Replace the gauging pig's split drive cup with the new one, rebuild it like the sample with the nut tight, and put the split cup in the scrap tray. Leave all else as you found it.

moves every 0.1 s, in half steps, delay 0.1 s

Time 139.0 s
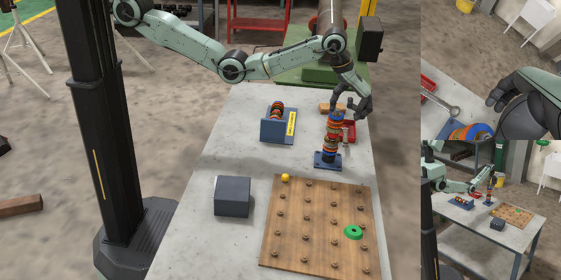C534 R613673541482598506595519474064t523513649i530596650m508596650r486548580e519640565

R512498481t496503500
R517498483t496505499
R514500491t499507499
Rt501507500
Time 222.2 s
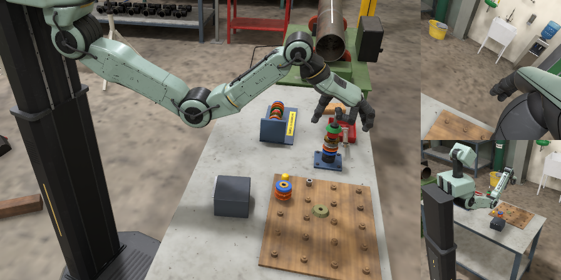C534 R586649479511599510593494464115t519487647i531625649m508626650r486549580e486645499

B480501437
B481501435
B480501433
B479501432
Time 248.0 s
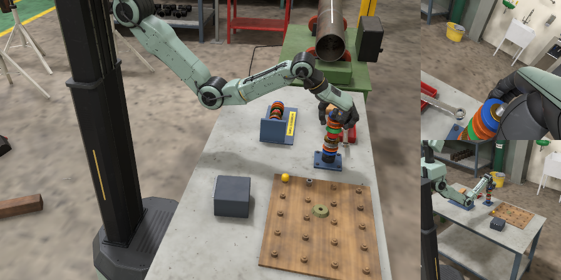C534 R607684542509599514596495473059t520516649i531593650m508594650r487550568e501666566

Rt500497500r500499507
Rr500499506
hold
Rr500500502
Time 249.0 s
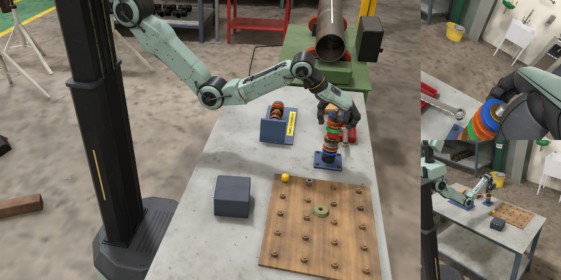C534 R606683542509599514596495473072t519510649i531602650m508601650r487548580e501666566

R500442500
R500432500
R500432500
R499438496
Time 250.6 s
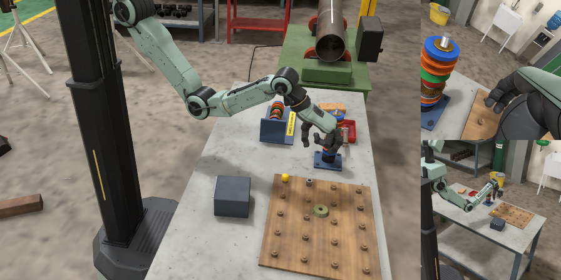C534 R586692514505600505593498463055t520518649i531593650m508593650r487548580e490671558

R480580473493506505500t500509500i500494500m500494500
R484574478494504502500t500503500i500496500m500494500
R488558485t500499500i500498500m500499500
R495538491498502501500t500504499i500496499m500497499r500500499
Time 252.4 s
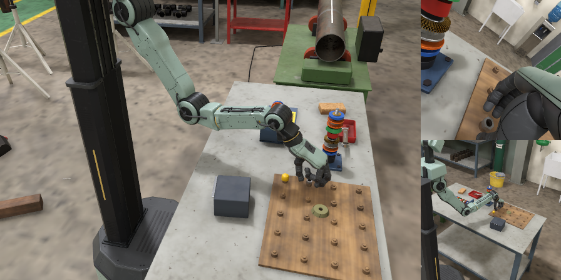C534 R581720507502600501592499462036t520528649i531584650m508584650r487548580e482678560

Rm500495500
Rt500505500i500495500m500495500
Rt499504500i500495500m500495500
Rt499504500i500495500m500495500
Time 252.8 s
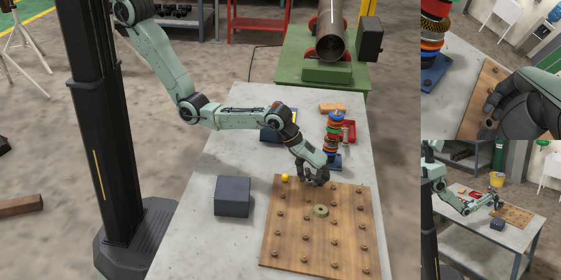C534 R581720507502600501592499462025t520534649i531578650m508578650r487548580e482678560

Rt500504500i500495500m500495500
Rt500504500i500495500m500495500
Rt500505500i500495500m500495500
Rt500499500i500495500m500499500
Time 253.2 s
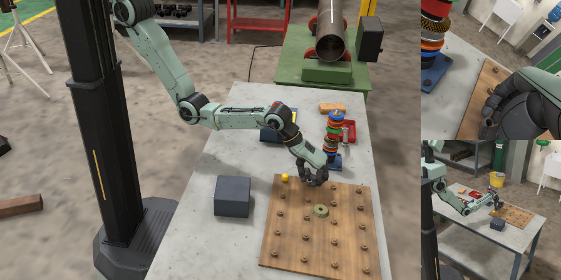C534 R581720507502600501592499462014t519538649i531571650m508572651r487548580e482678560

Rt500502499i500499499m500498499r500500499
Rt500506498i500499499m500497498r500500498
Rt501511497i499498499m500496498r500500496
R500496500t501508498
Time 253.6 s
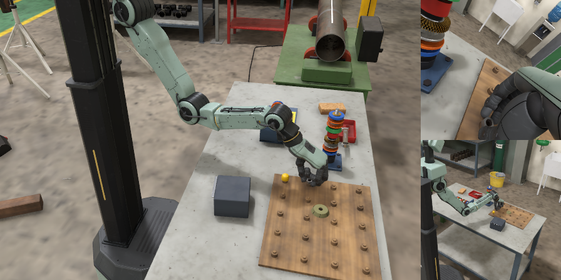C534 R581720507502600501592499462013t520539649i531571650m508571650r487548579e482678560

R500490500r500500496
R500484500t500506499r500500497
R500486500r500500497
R500492500r500501497
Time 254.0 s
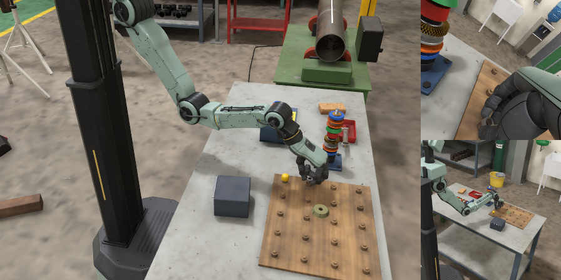C534 R581717507502600501592498462012t520539649i531571650m508571650r487549574e482678560

hold
Rr500501497
hold
R500496500500498500500
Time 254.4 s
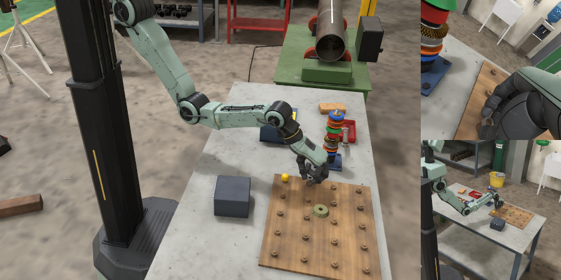C534 R581717507502600501592499462012t520539649i531571650m508571650r486550570e483678560

R501478502500496500500
R503456503500492500500
R508440510500482500500r500501499
R512436517500472500500
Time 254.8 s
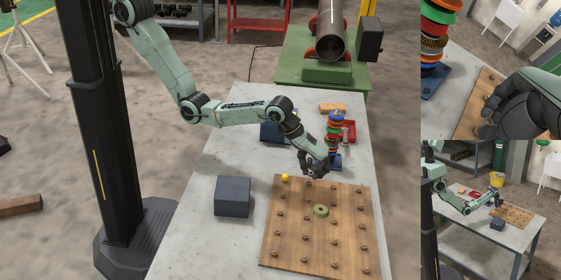C534 R582710508502600500594498467012t520539649i531571650m508571650r487550570e484677559

R515436518502466499500
R514438516502464499500t500508498i500496499
R512438517501464502500m500496499r500501499
R511438519501464502500t500509497m500495498
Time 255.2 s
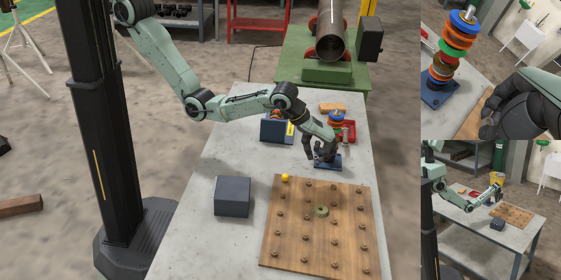C534 R585694512502600501600498495012t520540649i531570650m508571650r486551569e490669553

R514438521502464499500r500501499
R515440518502464499500
R515440518503464501500t500508498r500500499
R516440520501464502500
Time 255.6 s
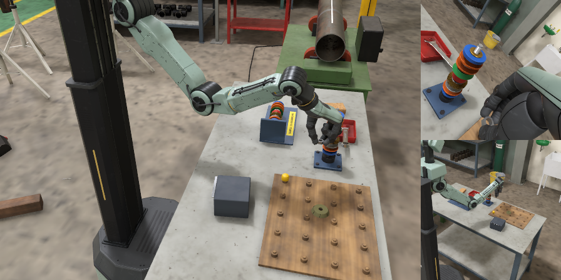C534 R587683516501600501598498520011t520540648i531570650m508571650r486552568e495663550

R519438525500466500500
R527440533502466499500
R536448549502470499500
R543460561500476500500
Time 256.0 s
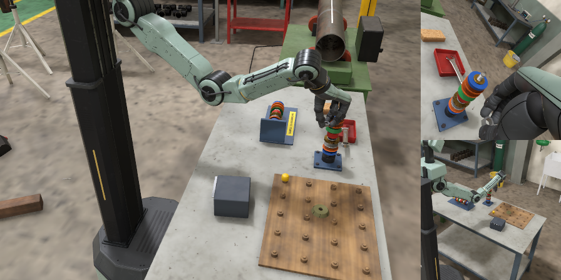C534 R593669522501600502589498545011t520540648i531570650m508571650r486552567e503651546

R548478570500486500500
R549492567
R542500557
R532500544500500500500
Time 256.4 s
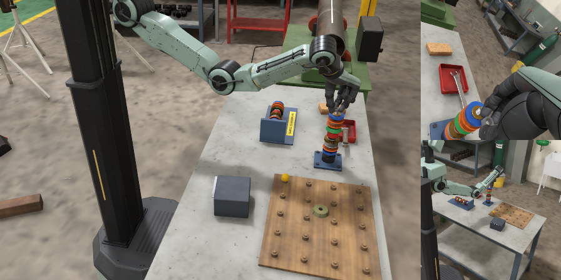C534 R603665537500600502585499553011t520540648i531570650m508571650r486552567e511644551

R517500524
R505500507
hold
hold
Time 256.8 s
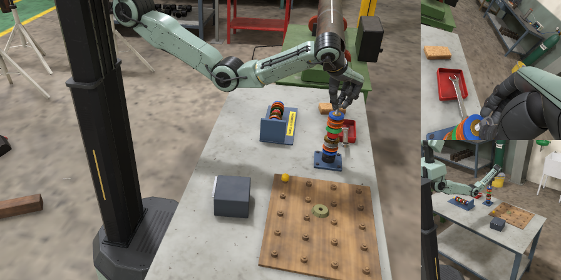C534 R606665541500600502585499553011t520540648i531570650m508571650r486552567e514642554

R498506501502502495500i498496498
R496510501504504492500
R496512501
R498512501502500499500t500507498m500496499
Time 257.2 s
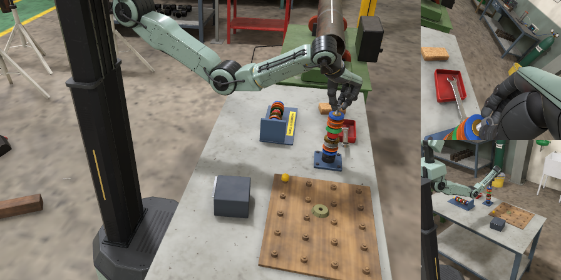C534 R606667541504600503586495551011t520540648i530570649m508571650r486552567e512645555

R499514503502500499500t500505499i500497499m500497499r500500501
R501512502
R500506500
R500502500r500499501
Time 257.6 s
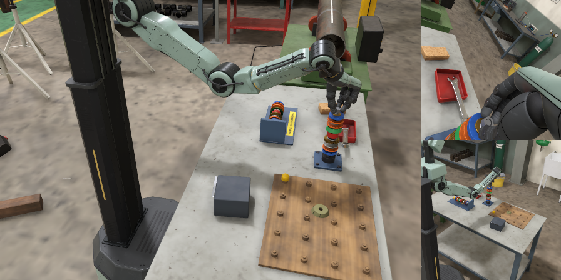C534 R606670542504600504586494551012t520539649i531570649m508571650r486552568e511647555

hold
hold
R500500500500532500500
R500500500500564500500
R499500503500574500500t500507498
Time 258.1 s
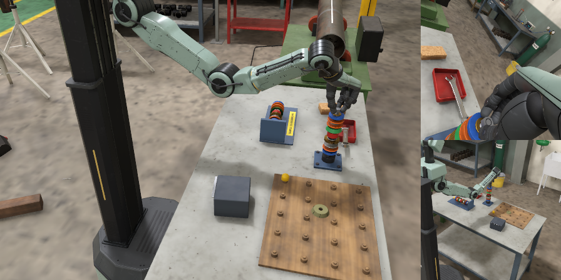C534 R606670542504600504590494543012t520539649i531570649m508570650r486551569e510650556

R501500502498578501500t501508498i499496499m500497499
R501500502498582501500t502509497m499496498r500501499
R501500502500584500500t502509498
R501500502498584501500
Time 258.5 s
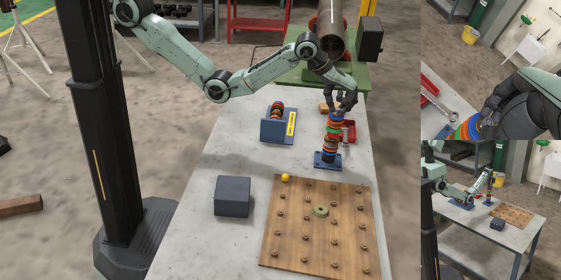C534 R606670542506600501599495484011t519540649i531570650m508571650r486551569e507660566

R501500502498564501500t501504499i499498499m500498499
R501500502498530501500t500499500i500499500m501500500r500499501
Ri500501500m501501500
Rt500499500m500501500
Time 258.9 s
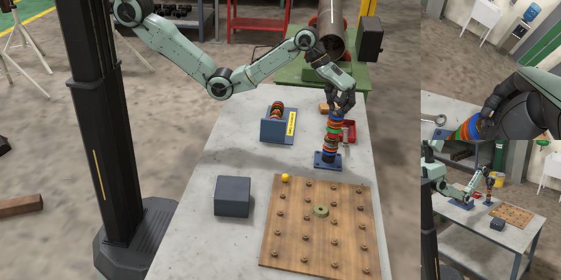C534 R607670543506600499582495443012t519539649i531571650m508571650r486551568e508661574

Rt500499500i500501500m500502500
Rt500499500i500501500m500502500
Rt500495500i500505500m500506500
Rt500492500i500509500m500511500r500499505
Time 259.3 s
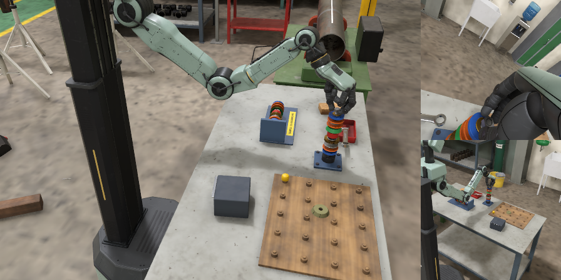C534 R607670543505600498582495443016t519538649i531572650m508573650r486551569e509660574

Rt501490500i500511500m500513500r500498507
Rt501489500i499511500m500511500r500498508
Rt500489500i499511500m500509500r500499506
Rt500489500i500511500m500509500
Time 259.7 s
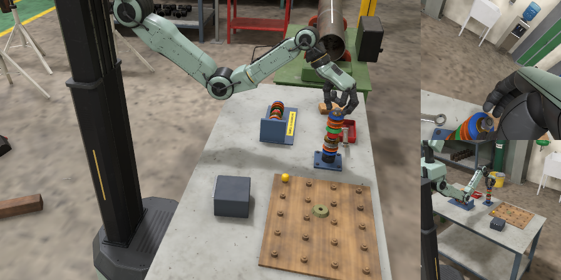C534 R607670543505600498582495443042t520526649i531586650m508588650r487548577e509660574

Ri500508500m500507500r500500502
hold
hold
hold
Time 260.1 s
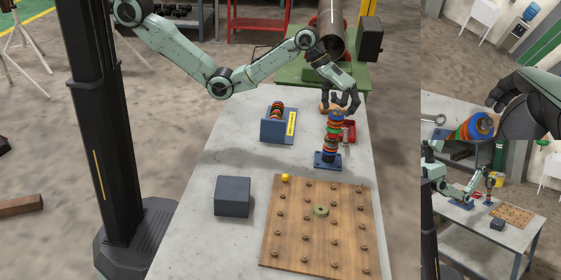C534 R607670543505600498582495443060t519517649i531595650m508596650r487548579e509660574

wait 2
R512504492508500512500
R523508486517500524500
R524510483518500526500
R521514486517500524500
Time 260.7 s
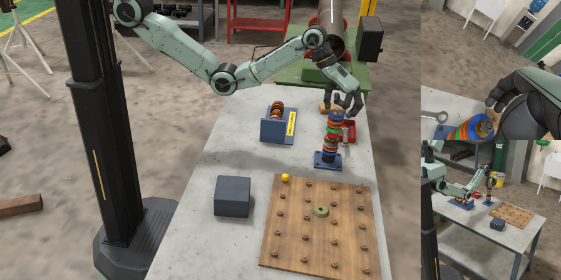C534 R608670542496600505582506443060t519517649i531595650m508596650r487548580e513653571

R524508496509500514500
R529500505
R529498503499500498500
R526498491
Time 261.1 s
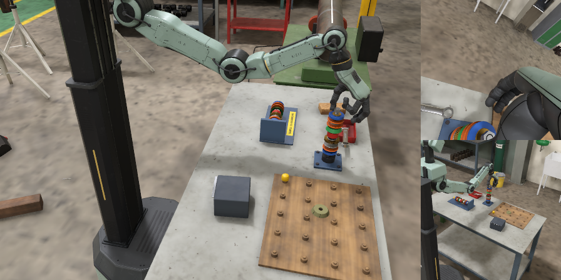C534 R613672541484598513580520444062t519514649i531595650m508596650r487548580e520640568

R521500480t500502500
R513500476t499503500
R503500473t497505499
R495500474t495504499
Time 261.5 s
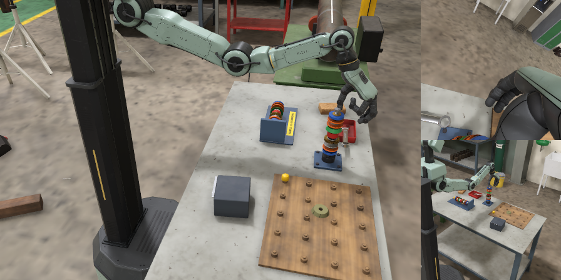C534 R618672539484598513580520444062t524515649i531595650m508596650r487548580e523633567

R485500476t492503499
R478502480t490499500
R473502490t491495500
R473502503t494493501
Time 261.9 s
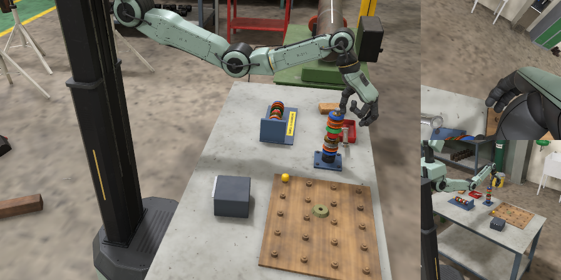C534 R617672534485598512580519443053t520524648i531595650m508596650r487548580e522634565

R480500516t497492501
R486502522t501495500
R495502523t504498500
R504502524t506499500
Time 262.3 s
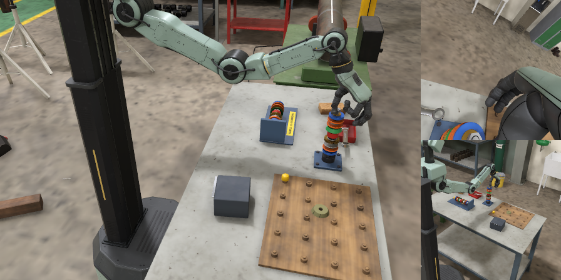C534 R612672536485598512580519444060t513516648i531595650m508596650r487548580e519641566

R514500521t506501501
R521500516t507503501
R525500506t507505500
R524500496t505508500
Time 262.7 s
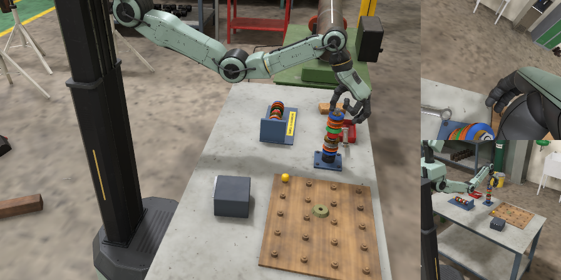C534 R614673540485598512580520444066t518511649i531595650m508596650r487548580e520640568

R519500487t502508500
R514500478t500507500
R504500475t497505500
R494498477t496502499
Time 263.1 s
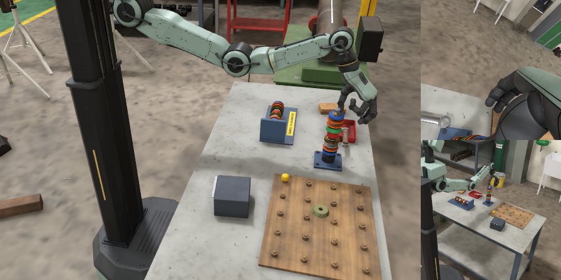C534 R618673538485598512580520444058t525518649i531595650m508596650r487548580e523633567

R485500482t494499500
R480500486t493497500
R476502493t493494500
R473502503t494491500
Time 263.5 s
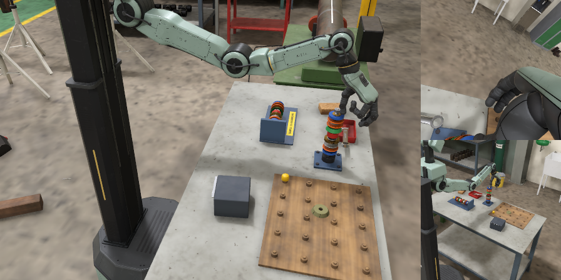C534 R617672534485598512580519443051t522525648i531595650m508596650r487548580e522635565

R477502514t496488500
R485502522t500488501
R495502527t502490501
R503502527t505494501
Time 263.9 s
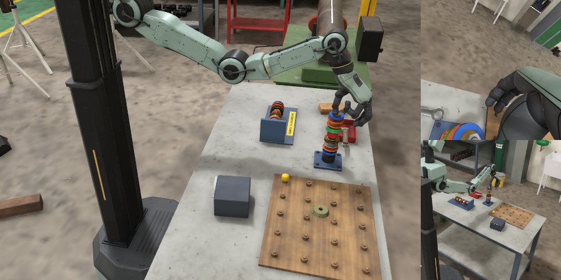C534 R612672535485598512580519444060t514517648i531595650m508596650r487548580e519640566

R512500521t506498500
R519500517t507502500
R522500507t505504500
R522500496t503505500
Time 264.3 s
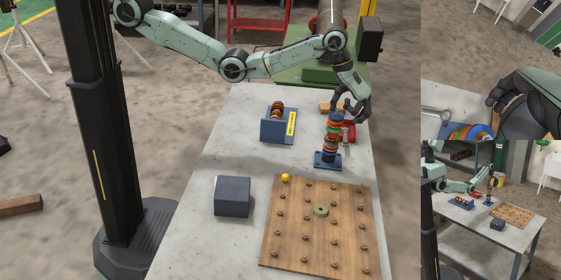C534 R614673540485598512580519444067t519510649i531595650m508596650r487548580e520639568

R519500487t501507500
R510500480t499506500
R502500476t498505500
R496500476t495505500
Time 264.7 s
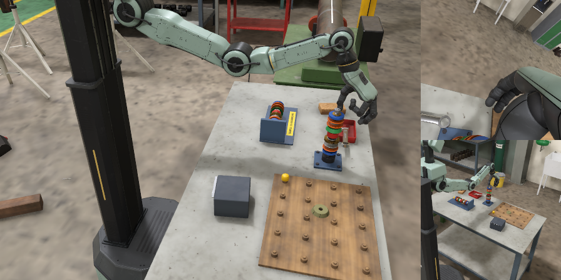C534 R618673538485598512580520444063t524514649i531595650m508596650r487548580e523634567

R486500477t493503500
R478500480t490500500
R473502488t490496500
R472504504t492493500
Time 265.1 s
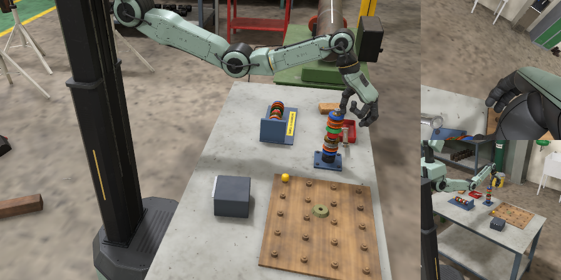C534 R616673533485598512580519443052t520524648i531595650m508596650r487548580e521636564

R478502516t496491500
R485500524t499493500
R496500525t502495500
R506502523t505497500
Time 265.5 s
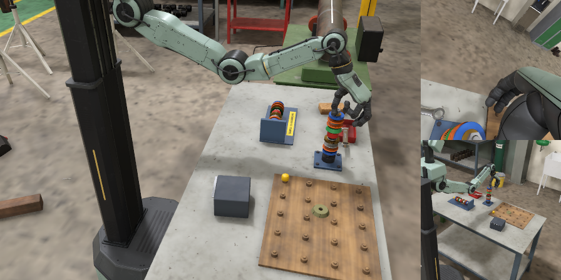C534 R612673536485598512580519444060t513517648i531595650m508596650r487548580e519641566

R513500519t505500500
R517500513t506503501
R524498507t506505501
R525500498t505507501
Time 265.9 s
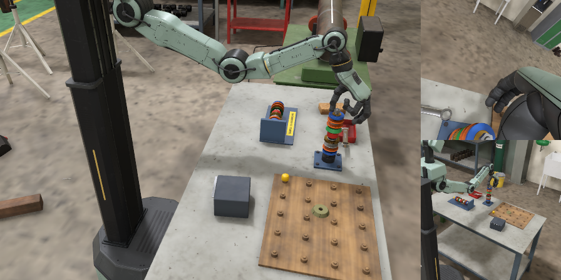C534 R614673540485598512580520444067t518510649i531595650m508596650r487548580e521638568

R521500486t503509500
R514500478t501508500
R503500473t498507499
R493502475
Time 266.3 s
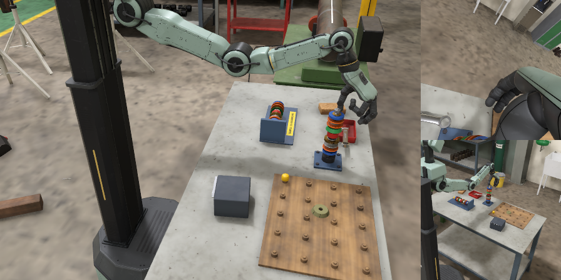C534 R618673538485598512580520444059t524517649i531595650m508596650r487548580e523634567

R486502477t493503499
R479502482t490500500
R473502490t490496500
R473504501t492493500
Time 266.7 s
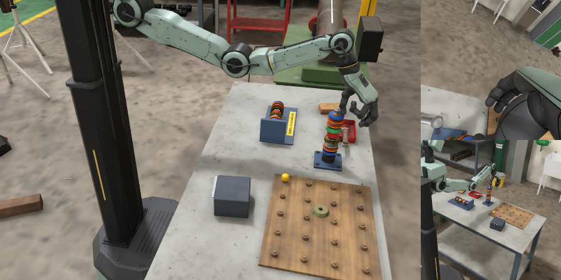C534 R617673534485598512580519443052t523525648i531595650m508596650r487548580e522635565

R477504514t495490501
R483502523t499489501
R494502525t502493501
R500502523t504495500
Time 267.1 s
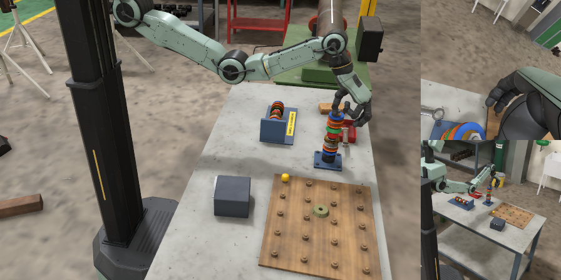C534 R612673536485598512580519443061t513516648i531595650m508596650r487548580e519642566

R495500521t506499500
R487502517t505501500
R488502508t503503500
Rt501503500
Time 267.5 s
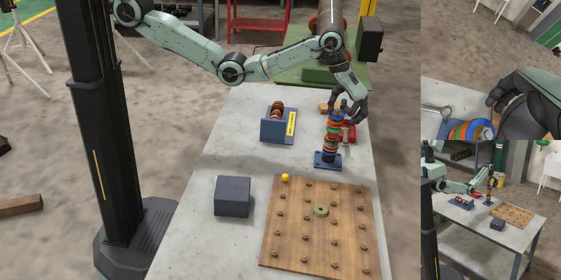C534 R611674540485598512580519444064t518513648i531595650m508596650r487548580e518644568

Rt500503500
R500500500t500502500
R503500501
R517498505
